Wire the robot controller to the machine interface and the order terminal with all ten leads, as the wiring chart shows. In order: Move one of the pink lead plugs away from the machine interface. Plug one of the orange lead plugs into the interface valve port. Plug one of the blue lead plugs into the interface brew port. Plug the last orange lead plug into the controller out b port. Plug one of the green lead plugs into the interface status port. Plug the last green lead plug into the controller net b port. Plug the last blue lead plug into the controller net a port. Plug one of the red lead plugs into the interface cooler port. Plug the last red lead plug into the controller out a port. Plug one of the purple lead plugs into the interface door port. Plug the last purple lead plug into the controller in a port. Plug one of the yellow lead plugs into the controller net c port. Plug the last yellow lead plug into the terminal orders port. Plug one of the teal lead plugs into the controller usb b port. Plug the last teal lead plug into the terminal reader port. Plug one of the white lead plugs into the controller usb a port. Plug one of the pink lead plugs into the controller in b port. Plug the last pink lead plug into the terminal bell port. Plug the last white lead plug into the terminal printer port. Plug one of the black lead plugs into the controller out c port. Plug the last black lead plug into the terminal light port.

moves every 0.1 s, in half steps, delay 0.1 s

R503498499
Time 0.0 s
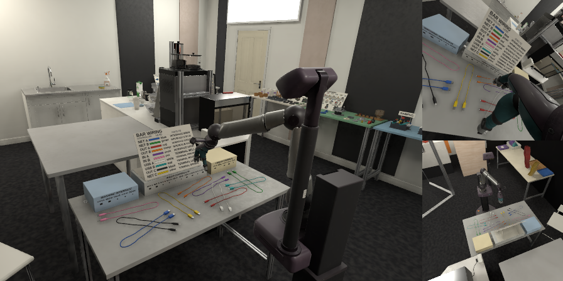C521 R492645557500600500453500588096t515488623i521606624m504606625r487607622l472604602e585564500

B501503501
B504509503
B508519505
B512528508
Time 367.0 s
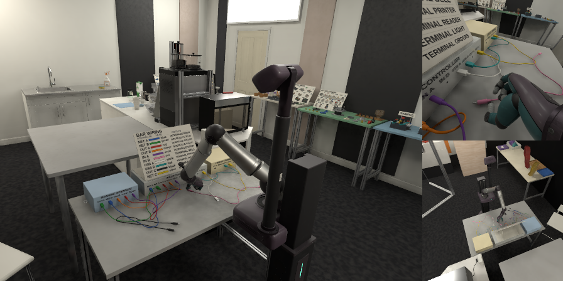C521 R477715618471588536578500563013t517527607i517566608m507544574r490540566l479539560e509599543

R510492502502482501500
R512492503502474501500
R515492505500466500500
R516496503500462500500
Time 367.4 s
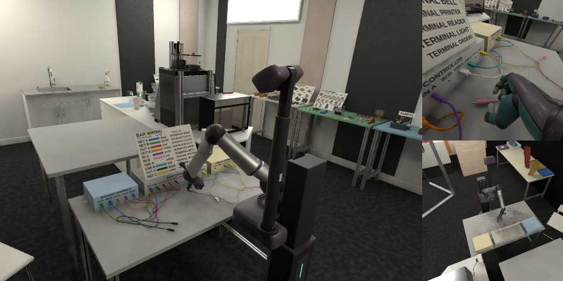C521 R478714619466588533569499572013t517527607i517566608m507544574r490540566l479539560e510597540

R515498505500458500500
R514500502502460501500
R513502501500464500500e469530439
R515504500498472499500e483518475
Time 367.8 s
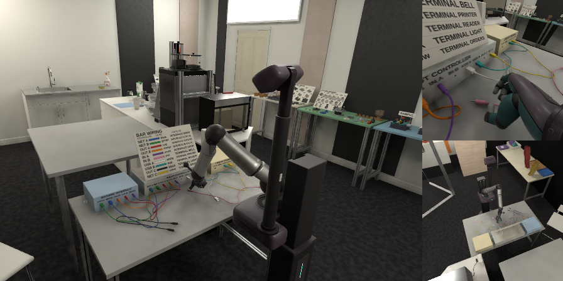C521 R480714619459588524549499587013t517527607i517566608m507544574r490540566l479539560e507599532

R514506502498480499500e507494523
R511504505500484500500e523480550
R505502503501488503500e523480546
hold
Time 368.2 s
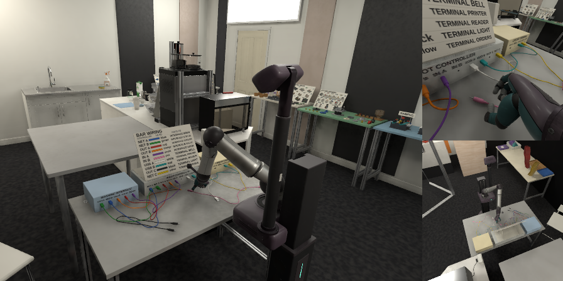C521 R482716619457588518538499593013t517527607i517566608m507544574r490540566l479539560e509597537

hold
R500498500
hold
hold
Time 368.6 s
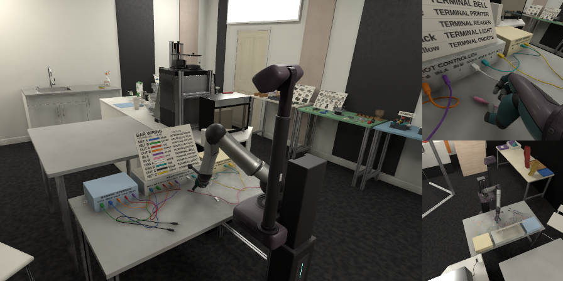C521 R482715619456588517536500593013t517527607i517566608m507544574r490540566l479539560e510597538

R489502504
R476506509
R462514515
R458520520500498500500
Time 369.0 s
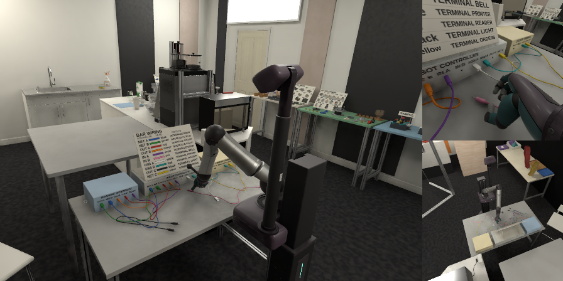C521 R479716620456588517536500593013t517527607i517566608m507544574r490540566l479539560e506601536

R466532515
R481542509
R495540502
R502530501500500500500
